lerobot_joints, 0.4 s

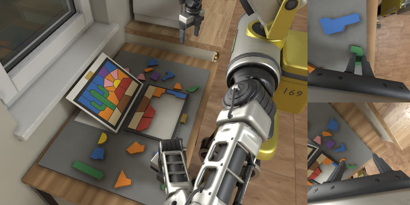R joints 63 87 -66 132 -93 89 -105, 300 -329 201, 0 0 -100, -50 -87 0, 81. L joints 46 82 -96 138 -135 64 -40, 203 287 31, 0 0 -100, -96 29 0, 18. Torso joints 471. Base. Camera 132 637 839, 22 -63 -75, -94 -33 0
{"right_j1.pos": 63.3, "right_j2.pos": 87.3, "right_j3.pos": -66.2, "right_j4.pos": 132.4, "right_j5.pos": -92.6, "right_j6.pos": 88.7, "right_j7.pos": -105.1, "right_grip.pos": 74, "left_j1.pos": 45.6, "left_j2.pos": 81.8, "left_j3.pos": -96.1, "left_j4.pos": 137.7, "left_j5.pos": -134.7, "left_j6.pos": 63.9, "left_j7.pos": -39.8, "left_grip.pos": 16, "t1.pos": 471.0, "forward.pos": 0.0, "left.pos": 0.0, "turn_left.pos": 0.0}

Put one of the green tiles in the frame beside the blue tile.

{"right_j1.pos": 63.1, "right_j2.pos": 87.3, "right_j3.pos": -66.4, "right_j4.pos": 132.4, "right_j5.pos": -92.8, "right_j6.pos": 88.4, "right_j7.pos": -105.1, "right_grip.pos": 74, "left_j1.pos": 50.9, "left_j2.pos": 76.5, "left_j3.pos": -96.3, "left_j4.pos": 140.4, "left_j5.pos": -131.6, "left_j6.pos": 70.7, "left_j7.pos": -32.3, "left_grip.pos": 14, "t1.pos": 472.7, "forward.pos": -0.1, "left.pos": 0.0, "turn_left.pos": 0.0}
